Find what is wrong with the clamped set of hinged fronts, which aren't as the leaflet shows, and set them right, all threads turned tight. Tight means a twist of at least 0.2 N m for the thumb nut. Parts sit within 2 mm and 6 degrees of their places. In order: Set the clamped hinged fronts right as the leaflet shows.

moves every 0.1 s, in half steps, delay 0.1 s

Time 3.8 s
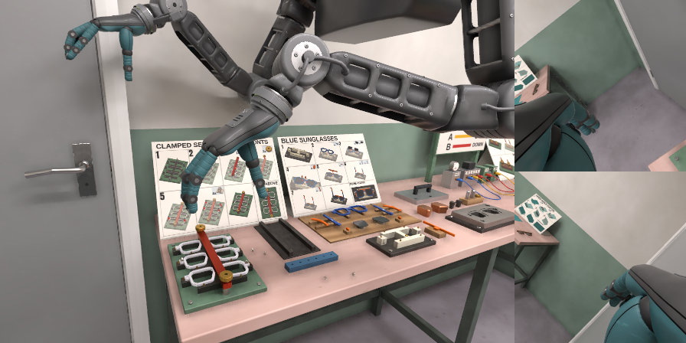C516 R413487417470594485426467442096t515488623i521606624m504606625r487607622e499497493 L490538353500600500592500538096t515512623i521394624m504394625r487393622e602502368

hold
R500506500 L500506500
R500520500e500518500 L500520500e500518500
R500538500e500536500 L500538500e500536500
R500552500e502548500 L500552500e500548500
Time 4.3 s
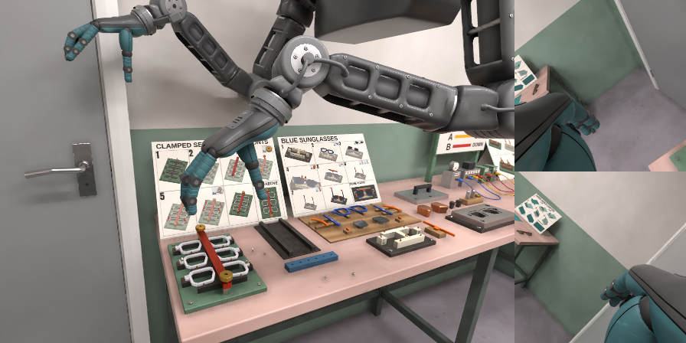C516 R413489417470594485426467442096t515488623i521606624m504606625r487607622e499501493 L490541353500600500592500538096t515512623i521394624m504394625r487393622e602506368

R500550500e502546502 L500550500e500546500
R500548500e502546502 L500548500e502544502
R500546500e502544502 L500546500e502544502
R500544500e500544500 L500544500e500544500
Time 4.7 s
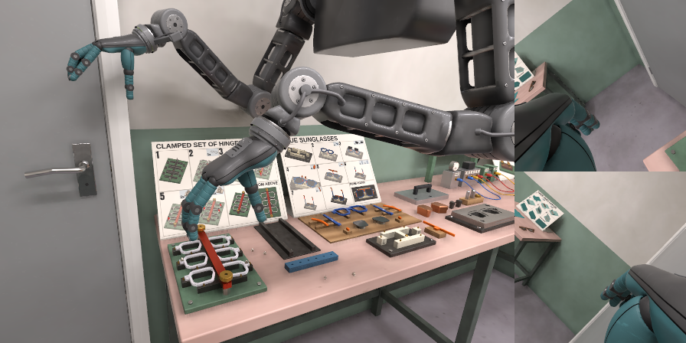C516 R413501417470594485426467442096t515488623i521606624m504606625r487607622e500510494 L490552353500600500592500538096t515512623i521394624m504394625r487393622e602515368

R500542500e498544500 L500542500e500544500
R500532500e494542497 L500532500e500544498
Re494528497 L500516500e498530498
hold
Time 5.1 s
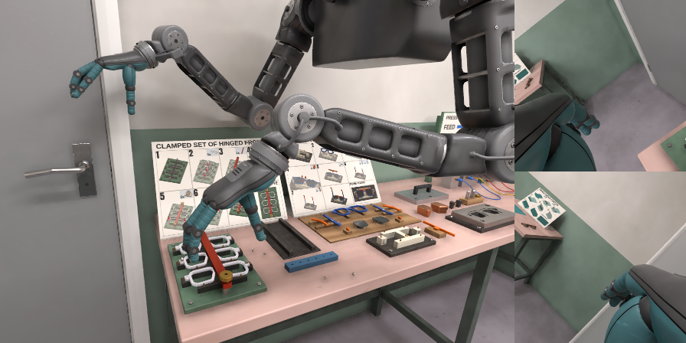C516 R413507417470594485426467442096t515488623i521606624m504606625r487607622e499518493 L490559353500600500592500538096t515512623i521394624m504394625r487393622e602523368

hold
hold
hold
R500502500
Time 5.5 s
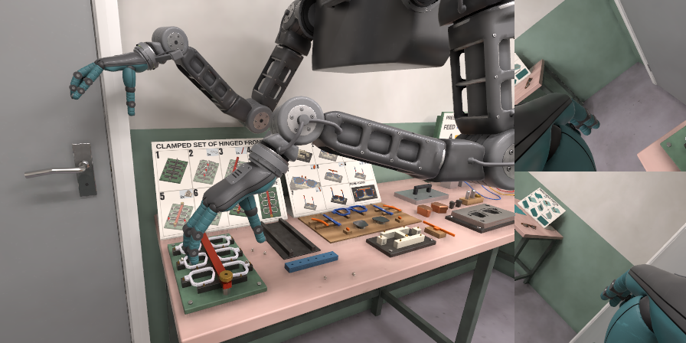C516 R413507417470594485426467442096t515488623i521606624m504606625r487607622e499518493 L490558353500600500592500538096t515512623i521394624m504394625r487393622e602523368

hold
Li501500500r500507501
Li502500500m501500500r500533498
Lm502500500r502561474
Li502500500r502554453
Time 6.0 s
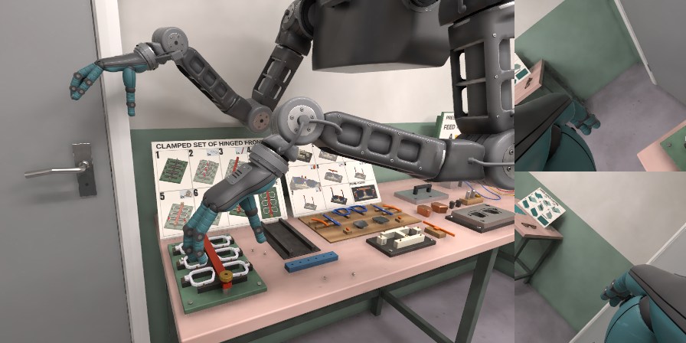C516 R413507417470594485426467442096t515488623i521606624m504606625r487607622e499518493 L490558353500600500592500538096t515512623i523394624m505394625r486445608e602523368

Lr504529451
Lr501507473
Lr500502492
Lr500500495
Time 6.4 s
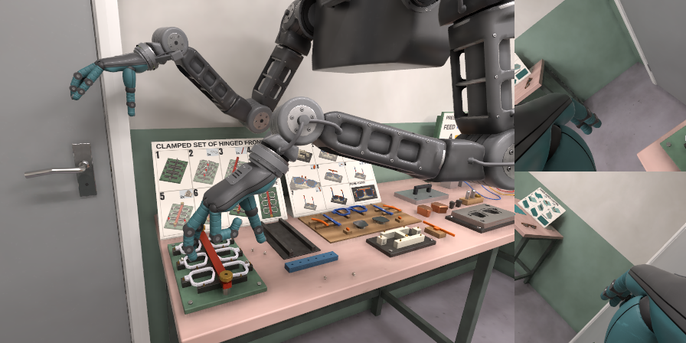C516 R413507417470594485426467442096t515488623i521606624m504606625r487607622e499518493 L490558353500600500592500538096t515512623i524395624m506394625r490460570e602523368

L499506510500496500500t500490501i500514501m500511500e500500500
L496518535500488500500t500488501i500515501m500512500e496500496
L492538559500478500500t500486501i500513500m500512500e490502497
L488562580500466500500t500488500i500511500m500512500e478504500
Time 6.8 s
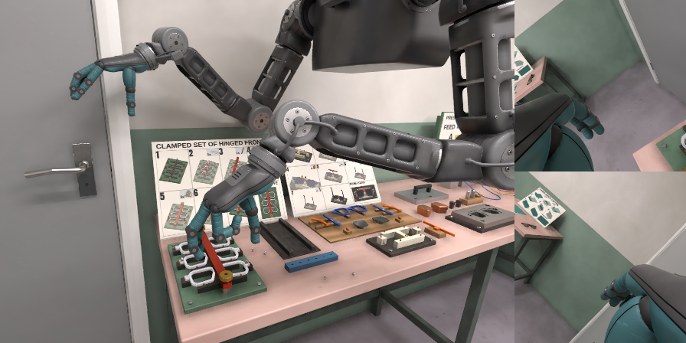C516 R413507417470594485426467442096t515488623i521606624m504606625r487607622e499518493 L489562359500600500589500546078t515500624i524410625m506406625r490460566e601523367

L489580586500458500500t500487500i500512500m500512500e466508503
L490590579500456500500t500488500i500512500m500512500e456508504
L492584559500464500500t500489500i500505500m500511500e456508499
L495562533500478500500t500497500i500504500m500505500e465504488
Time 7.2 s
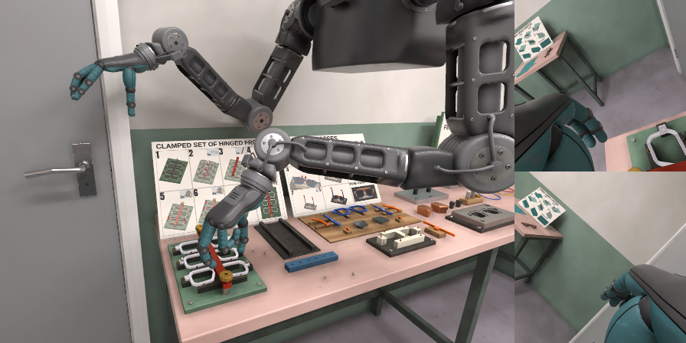C516 R413507418470594485426467442096t515488623i521606624m504606625r487607622e499518493 L486581375500600500572500570047t515484624i524423626m506422625r490460566e593525368

L499536512500490500500t500498500m500504500e480500482
L500516502e493498487
L500504502t501490499i499505499m500506499r500500498
Lt500497500i500502500m500502500r501500500
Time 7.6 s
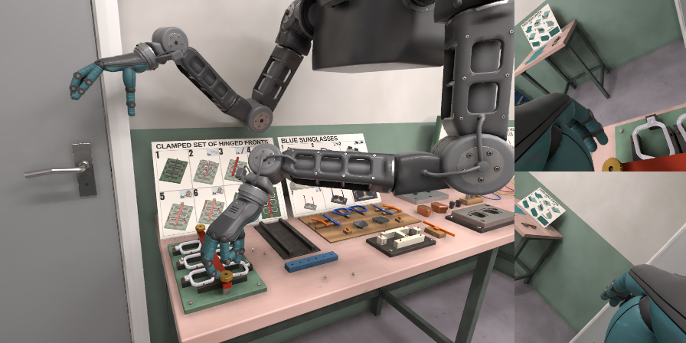C516 R413507417470594485426467442096t515488623i521606624m504606625r487607622e499518493 L486584376500600500570500572038t515479624i523427625m506427625r490460565e590525366

Li500499500m501500500r500500501
Lr500500501
Lt500502500
L500504500m500499500
L500512498
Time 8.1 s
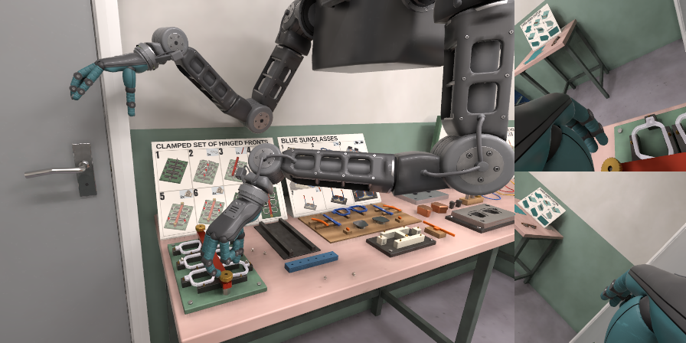C516 R413507417470594485426467442096t515488623i521606624m504606625r487607622e499518493 L486584376500600500570500572042t515481624i524425625m507425625r490460566e591525366

L500520498
L500524498
L500524500
L500518500500500502500
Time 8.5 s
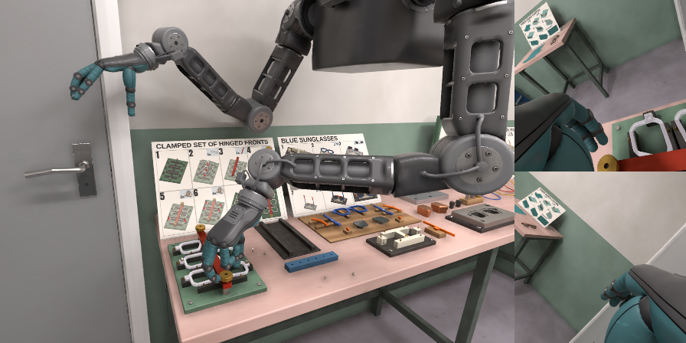C516 R413507417470594485426467442096t515488623i521606624m504606625r487607622e499518493 L486588376500600500570500572042t515482624i524425625m507425625r490460566e590525366

L500510500
L500504500
hold
hold
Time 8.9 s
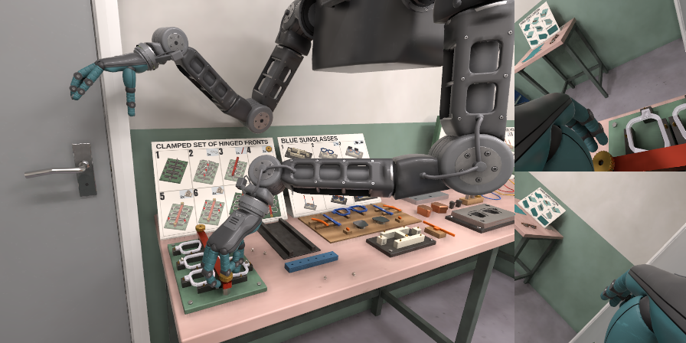C516 R413507417470594485426467442096t515488623i521606624m504606625r487607622e499518493 L486590376500600500570500572042t515482624i524425625m507425625r490460566e590525366

Lt500495500i500505500m500505500
Lt500488500i500512500m500512500
Lt500488500i500512500m500512500
Lt500489500i500511500m500511500
Lt500493498i499503499m500503498
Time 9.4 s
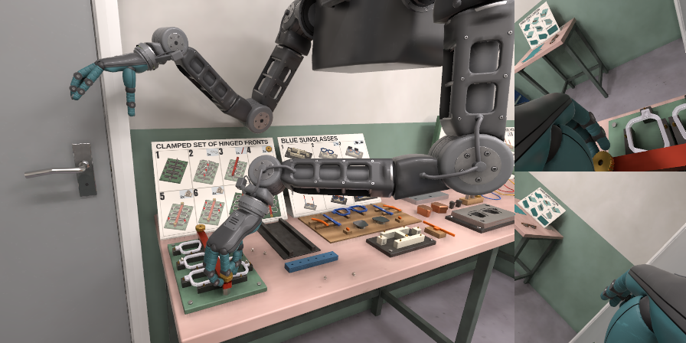C516 R413507417470594485426467442096t515488623i521606624m504606625r487607622e499518493 L486590376500600500570500572021t515472625i524437626m507435626r490460566e590525366

Lt502481493i499507497m499509495r500500497
L500500500500502500500t503469486i498512494m499514492
L500498500500516500500t502476491i499509497m499512495r500500497
L500498500500532500500t502480493i498508498r500500497
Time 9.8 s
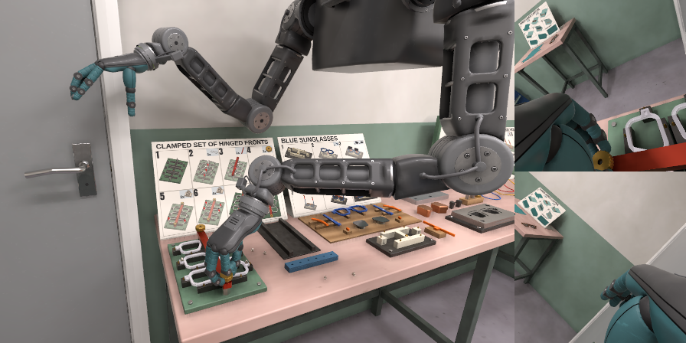C516 R413507418470594485426467442096t515488623i521606624m504606625r487607622e499518493 L486590376500600500573500569017t516469624i524439624m506435625r490460563e591525365

L500498498500550500500
L500498498500562500500t500481493i498508497m500511495r500500497
L500496500500572500500t499479492i499509496m500511495r500499497e498472402
L498496500500578500500t499476490i499511495m500512494
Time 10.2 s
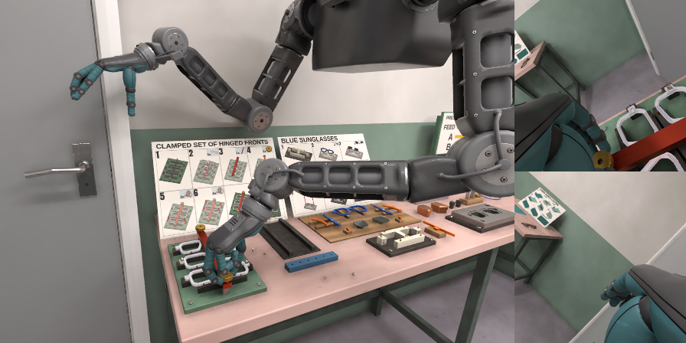C516 R413507417470594485426467442096t515488623i521606624m504606625r487607622e499518493 L487590376500600500594500535017t517469624i523438624m506436625r490459559e592521351

L498496500502580500500t500472488i499513495m499514493r500499497
L498496500502580500500t500471487m499515493
L498496500502576500500i498512496r500499498
L498496500502570502500t499472488
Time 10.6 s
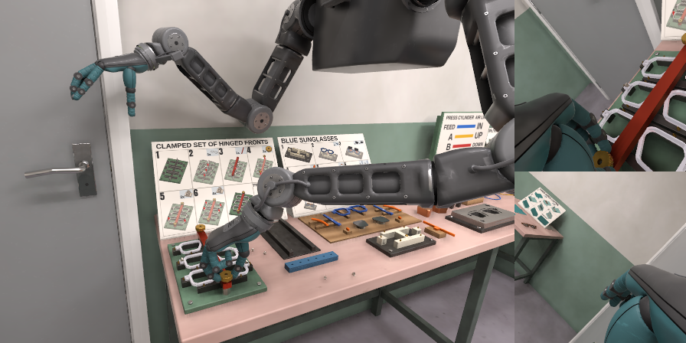C516 R413507417470594485426467442096t515488623i521606624m504606625r487607622e499518493 L487590376500600499599500487016t518468623i524439624m505437624r490458557e586512331

L496496500502562502500
L496496500502558500500
L496496500502552500500t497472488r500499500
L496496500502546500500
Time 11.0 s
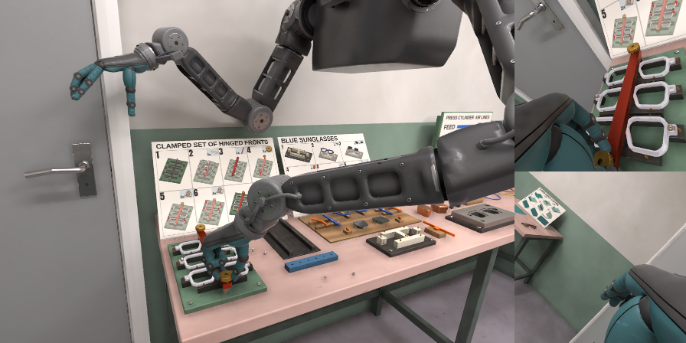C516 R413507417470594485426467442096t515488623i521606624m504606625r487607622e499518493 L487590376500600500585500447015t520468623i524438624m504438624r490458556e575502319

L498496502500534500500t494472487i498513495m501513494
L498496502500524500500
L498496502500518500500e475482491
L498496502502514500500
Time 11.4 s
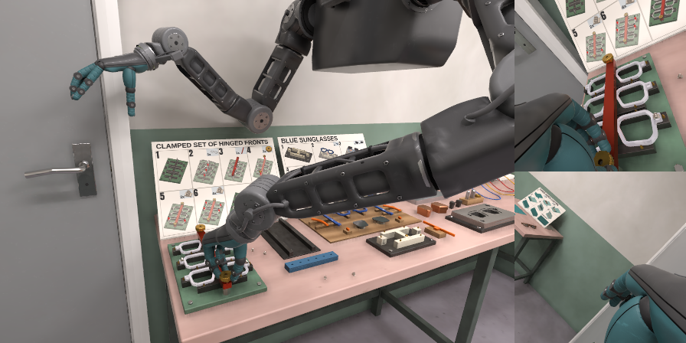C516 R413507417470594485426467442096t515488623i521606624m504606625r487607622e499518493 L487590376500600500571500429015t520468623i524438624m505438624r490457556e569498316

L496496502500514500500t492472487
L496496500500514500500
L496496500500514500500
L496496500500514500500
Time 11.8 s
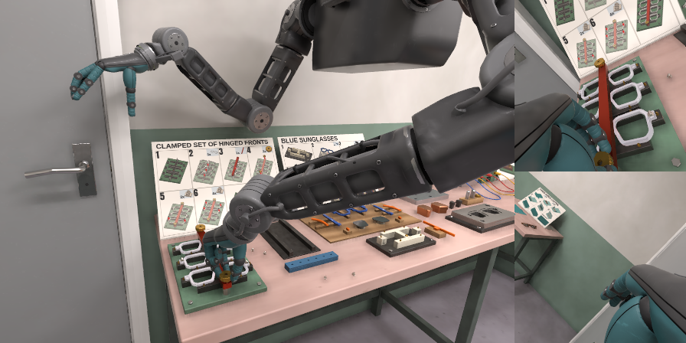C516 R413507417470594485426467442096t515488623i521606624m504606625r487607622e499518493 L487590376500600500565500424015t520468623i524439624m505438624r490457556e566496315

L496496500500516500500t490472487i498511496
L496496500500516500500
L496496498500514500500
L496496498500514500500
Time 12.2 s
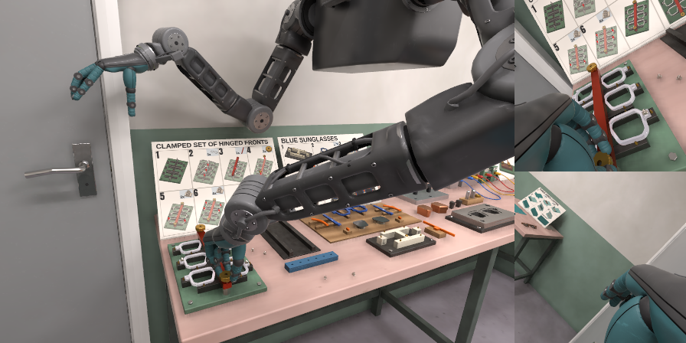C516 R413507417470594485426467442096t515488623i521606624m504606625r487607622e499518493 L487590376500600500557500418014t520468623i524441624m505437624r490457556e564495315

L494496499500514500500t489473487i498509497
L494496499500514500500e484494500
L494496501500514500500
L498500500500500500500t488473487
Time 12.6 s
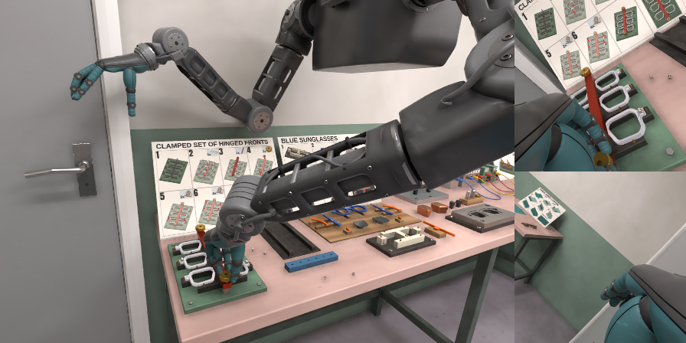C516 R413507417470594485426467442096t515488623i521606624m504606625r487607622e499518493 L487590376500600501549500413014t520468623i524441624m505437624r490457556e562494315

hold
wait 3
L496498500t494475490i499507498
L496496500t495489496i499503499m501506498
L496486500t500501500i500499500m500499500
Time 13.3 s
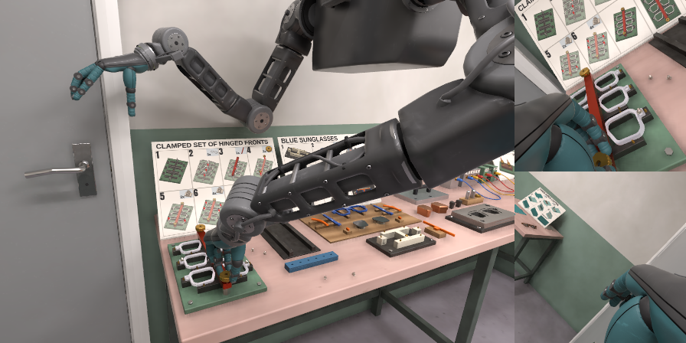C516 R413507417470594485426467442096t515488623i521606624m504606625r487607622e499518493 L488590376500600501551500414014t519468623i524441624m505437624r490457556e563494315

L496474502500500500500t499502500i500497500m500497500
L491464513500492500500t499504500i500496500m500496500
L487468529500480500500t498511500i500488501m500490500r500501503
L481476550500462500500t498511501i500488501r500502506e518534522
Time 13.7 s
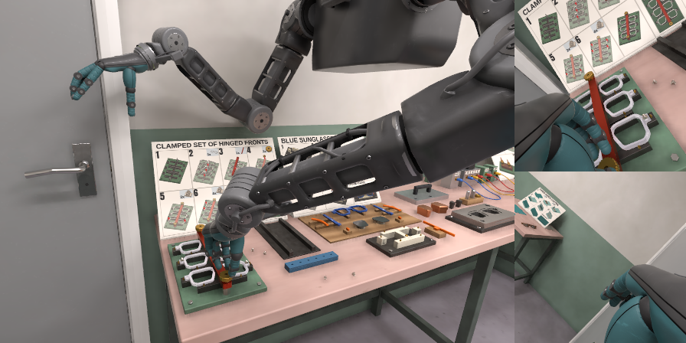C516 R413507417470594485426467442096t515488623i521606624m504606625r487607622e499518493 L486584379500600501557500418026t518474623i524435624m505431625r490457557e563493314

L473480565500448500500t498508501i500491501m501494501r500503507e529560545
L468486576500438500500i500496501r500502506e527578568
L460490582498432500500t499501500i500498500r500501504
L460492584498428500500t499500500
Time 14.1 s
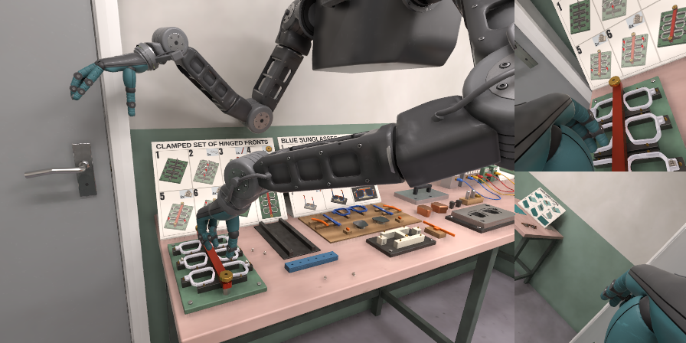C516 R413507417470594485426467442096t515488623i521606624m504606625r487607622e499518493 L479581393500600501584500446041t516482624i524426625m506425626r490460565e567507326

L461492586498426500500i500499500
L464496584498426502500r500500501
L467500586498426502500e493554644
L467504586498428500500e474534639
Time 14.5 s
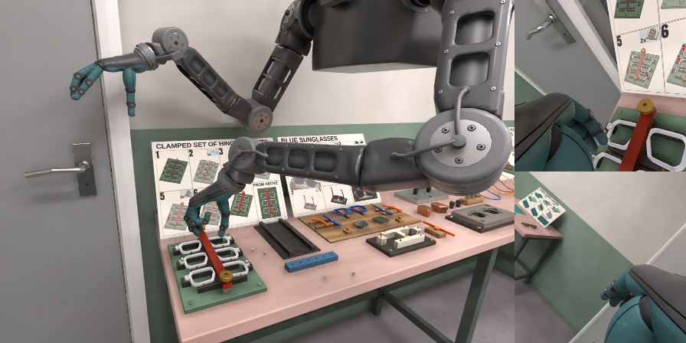C516 R413507417470594485426467442096t515488623i521606624m504606625r487607622e499518493 L472580408500600501599500488042t515482624i524425625m506425626r490460566e568521352

L462508582498430500500e460518641
L466510576498436500500e455504627
L473514569498446500500e444490600
L481514550498468500500e450484557
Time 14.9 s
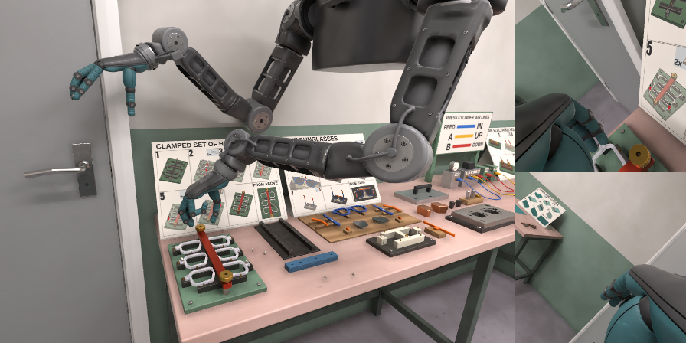C516 R413507418470594485426467442096t515488623i521606624m504606625r487607622e499518493 L465581424500600500594500534042t515481624i524425625m506425626r490460566e558522377

L489516527e466488524
L499512508500498500500e484494504
hold
hold
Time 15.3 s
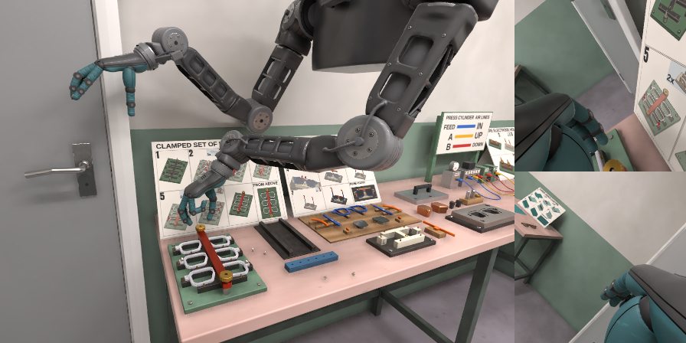C516 R413507417470594485426467442096t515488623i521606624m504606625r487607622e499518493 L463584429500600500590500543042t515481624i524425625m506425626r490460566e554521380

hold
L502510500
L502518502500500498500e490496497
L502524502e485494495
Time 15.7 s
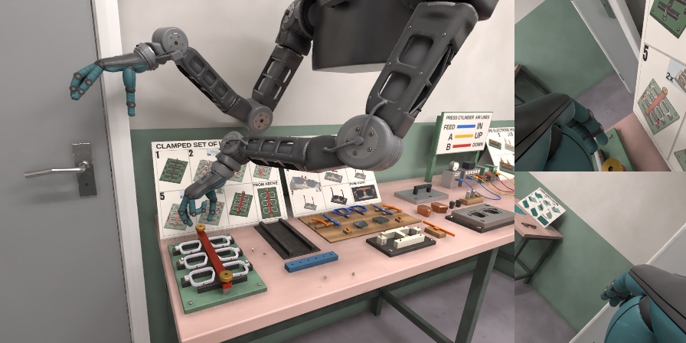C516 R413507417470594485426467442096t515488623i521606624m504606625r487607622e499518493 L463586429500600500590500543042t515481624i524425625m506425626r490460566e553521379

L500522500e483494496
L500520500e487496495
L500512500e487496493
L500506500e491498495
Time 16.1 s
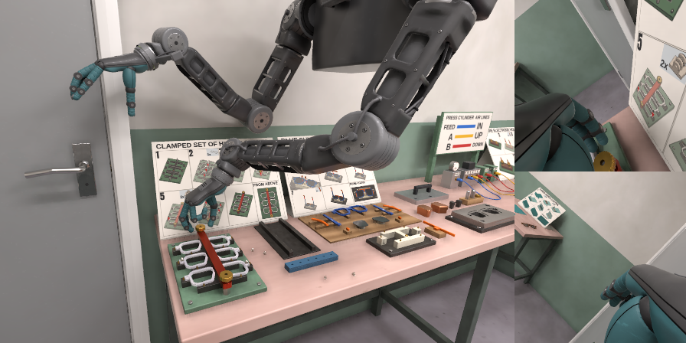C516 R413507417470594485426467442096t515488623i521606624m504606625r487607622e499518493 L463589429500600500590500543042t515481624i524425625m506425626r490460566e550520378

hold
hold
hold
Lt500494500i500506500m500507500
Lt500488500i500512500m500513500
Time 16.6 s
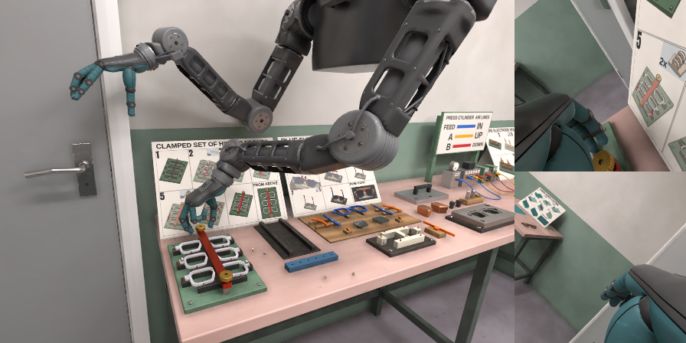C516 R413507417470594485426467442096t515488623i521606624m504606625r487607622e499518493 L463589429501600500590500543035t515478624i524428626m506429626r490460566e550519378

Lt500488500i500512500m500513500
Lt500490500i500506500m500506499
Lt500501500i500505500m500501499
Lt501488496i499506498m500508496r500500499
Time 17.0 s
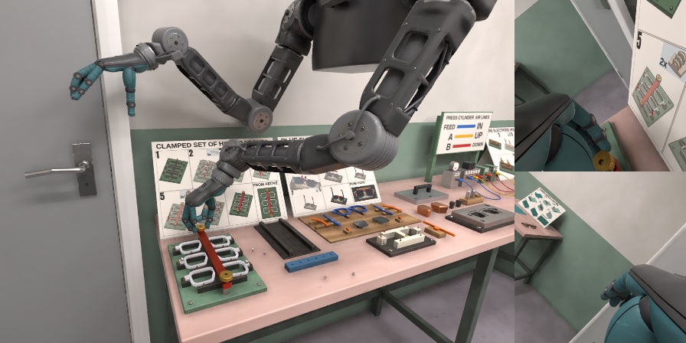C516 R413507417470594485426467442096t515488623i521606624m504606625r487607622e499518493 L463589429501600500590500543020t516472625i524437626m506436625r490460566e550519378

Lt502476491i498512496m500514494r500500497
L500500500t502475490
L500498500500502500500t501476491i498511496m499514495r500500497
L500498500500516500500t501477492r500500497e487494471
L498498498500534500500i498512496
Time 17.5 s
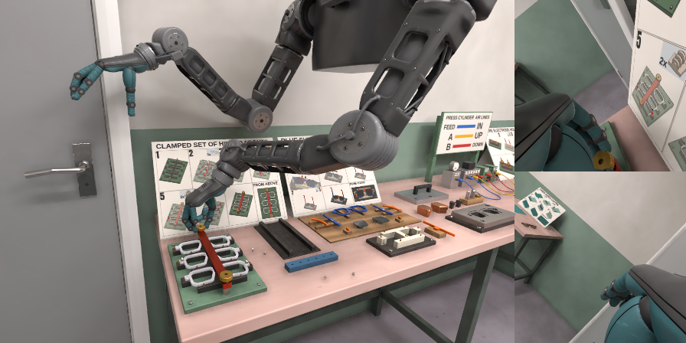C516 R413507417470594485426467442096t515488623i521606624m504606625r487607622e499518493 L463590429501600500591500542017t516470624i524438625m506437626r490460563e549519376

L500498498500554500500t501476491m499515494r500500497e485490435
L500498500500564500500t501472489i498513495r500499497
L500498500502574500500t501471488i498514495m500515493
L500498500502578500500r500499498e475472428
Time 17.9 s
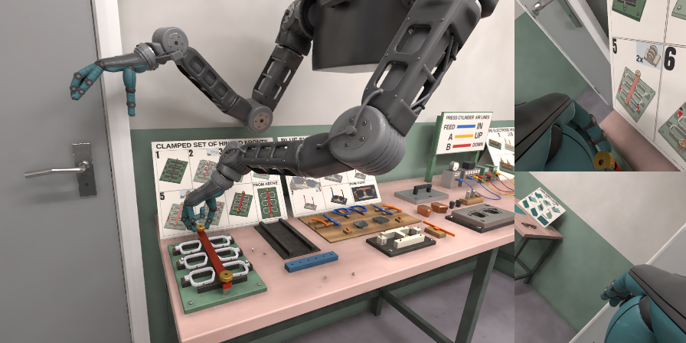C516 R413507417470594485426467442096t515488623i521606624m504606625r487607622e499518493 L463590429500600499600500499017t517470624i524439625m505438626r490459558e547517363

L500498498502580500500t500471488r500499498
L500498500502580500500t499472489i498513495
L500498500502576498500
L500498500502570498500t498474490i498512496m499514494r500499499
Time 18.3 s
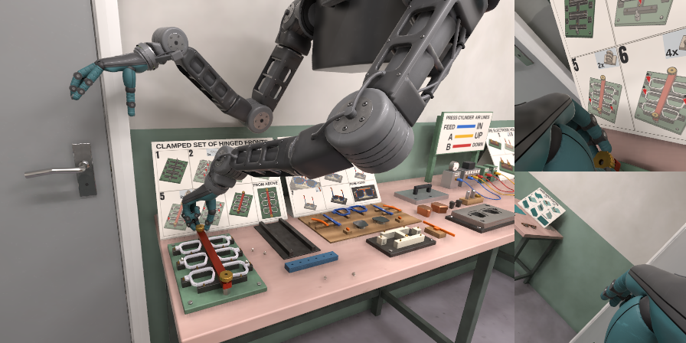C516 R413507417470594485426467442096t515488623i521606624m504606625r487607622e499518493 L463590429500600499585499447017t518470624i524439625m506438626r490458557e538508351

L500498500502562500500t498475490
L500498500502558500500t497475491i497511496m500513494
L498498500500552500500t496476491e450452501
L498498500500546500500t495477491
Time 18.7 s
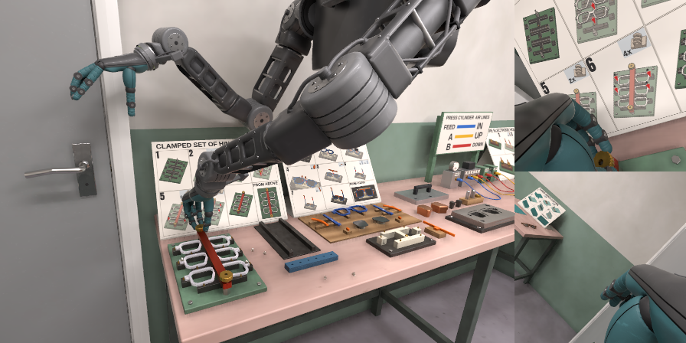C516 R413507417470594485426467442096t515488623i521606624m504606625r487607622e499518493 L463590429500600500561500421016t520469624i524439625m505438625r490457556e527498349

L498498498500534500500
L498498498500522500500t492476491i498512496
L498498500500516500500t491475490
L498498500500514498500t490474489i498513495m500513494
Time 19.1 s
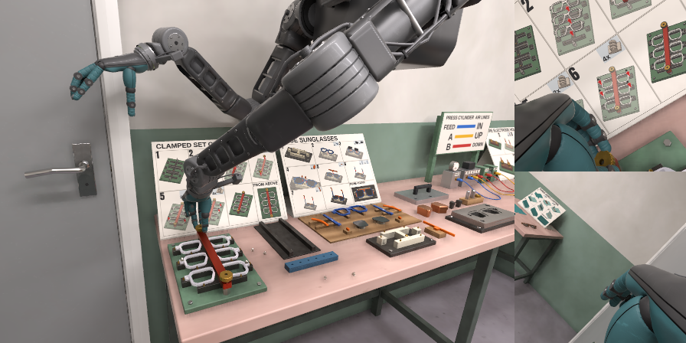C516 R413507417470594485426467442096t515488623i521606624m504606625r487607622e499518493 L463590429500600499542500409016t522469624i524438625m506438625r490457556e524495350

L498500500500514498500
L500500502500514500500t489474490
L500500502500514500500t495475490i497515495
L500498502500514500500
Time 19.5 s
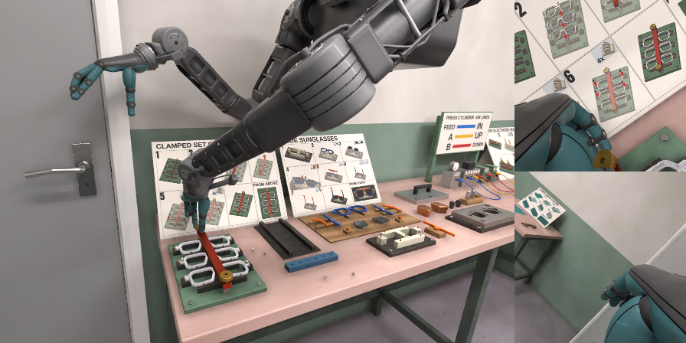C516 R413507417470594485426467442096t515488623i521606624m504606625r487607622e499518493 L463590429500600499535499406017t516469624i524437625m505439625r490457556e524496352

L500498502500516500500e495498509
L500500502500516500500
L500500502500514500500
L502498502502514500500t495475490m500511495
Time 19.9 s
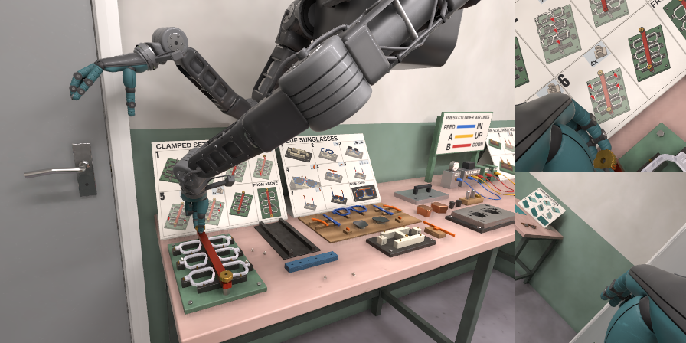C516 R413507417470594485426467442096t515488623i521606624m504606625r487607622e499518493 L463590429500600499525499403017t516470624i524437625m505440625r490457556e524496353

L502500502500514500500
L500500502500514500500
L500498502500516500500
L502498502500516500500
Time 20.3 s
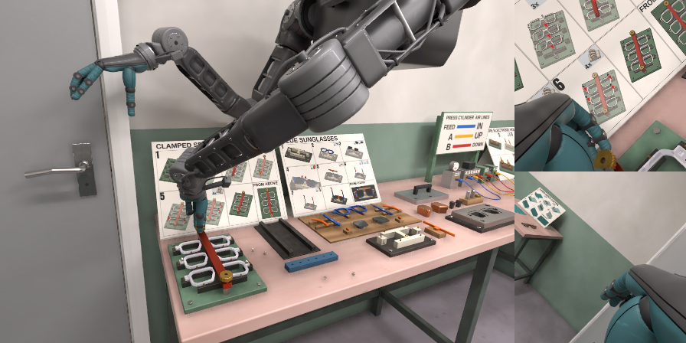C516 R413507417470594485426467442096t515488623i521606624m504606625r487607622e499518493 L463590429500600500517500401017t516470624i524437625m505440625r490457556e523497355

L502500502500514500500
L500500500500496500500
Lt494476491m501510496
hold
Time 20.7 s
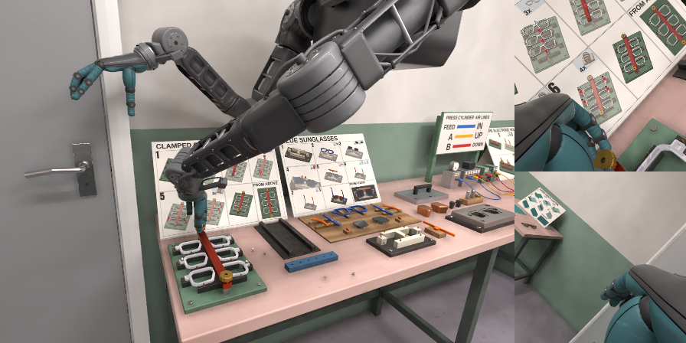C516 R413507417470594485426467442096t515488623i521606624m504606625r487607622e499518493 L463590429500600500515500401017t516470624i524437626m505440625r490457556e524497355

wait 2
Lt496486496i499508498m500506498
Lt500499500i500501500m500501500
L500498500t500502500i500498500m500498500
Lt499504500i500496500m500496500
L500500500t499508499i500492499m500489499r500501502
